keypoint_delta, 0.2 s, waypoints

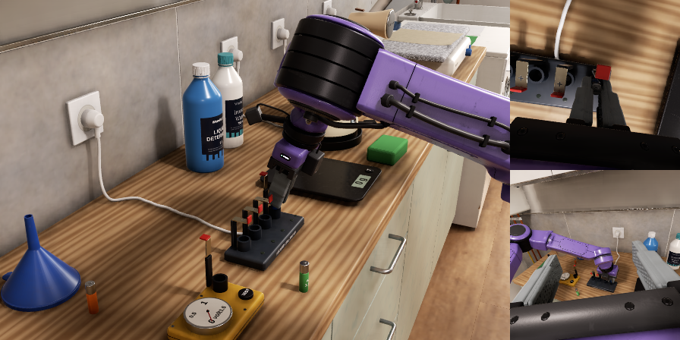R 395 77 874, -100 7 1, 1 -4 100, 94. L 38 469 917, -29 95 15, 45 0 89, 12. Camera 528, 0 41 91, 100 1 0

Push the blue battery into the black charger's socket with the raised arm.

R499500501499501500499501500 L499500501496500487507500509
